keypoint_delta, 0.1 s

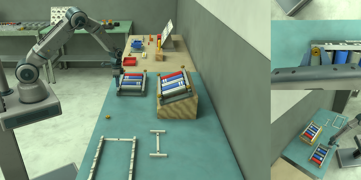R -139 703 1457, 0 100 0, -1 0 100, 25. Base. Camera 1637, -1 46 89, 100 3 0

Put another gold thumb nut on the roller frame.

R500503500500500525500500476 B500500500
